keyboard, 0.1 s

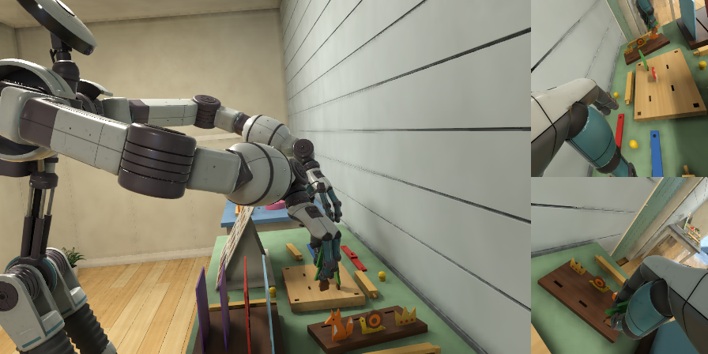R 116 350 992, 0 100 0, 42 0 -91, 1, tips 21 44 153, 29 65 155, 6 66 155. L 173 319 1489, 0 100 0, -47 0 88, 119, tips 21 14 152, 30 -130 154, 6 -130 154. Base. Camera 1252, -1 11 99, 100 9 0

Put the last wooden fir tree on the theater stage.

R> d2 r5 w13 q4 x1
